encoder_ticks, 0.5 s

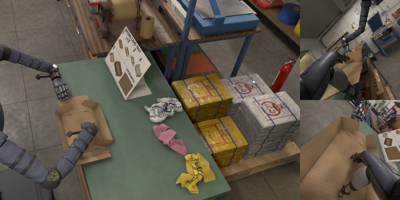R joints 48 33 -64 88 83 -59 -47, 504 -63 855, 1 4 -100, 7 100 4, 96, tips 15 -11 124, 21 106 124, 4 105 126, -12 107 122, -28 105 102. L joints 24 59 -52 76 157 -70 -117, 423 243 869, 7 -71 -70, -6 70 -71, 96, tips 15 12 123, 21 -104 125, 4 -106 125, -13 -107 122, -28 -104 102. Torso joints 750. Base. Camera 313 -1116 2270, 33 62 -72, 93 -36 11
2590,2424,1323,3046,2991,1375,1513,96,15,-11,124,21,106,124,4,105,126,-12,107,122,-28,105,102,2318,2716,1453,2917,3830,1248,714,96,15,12,123,21,-104,125,4,-106,125,-13,-107,122,-28,-104,102,750,0,0,2048

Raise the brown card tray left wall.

2581,2415,1316,3017,2993,1376,1495,87,15,0,126,21,107,123,4,98,128,-12,106,122,-28,105,102,2254,2707,1587,3028,3741,1298,834,96,15,12,123,21,-106,124,4,-106,125,-13,-107,122,-28,-104,102,749,0,0,2048
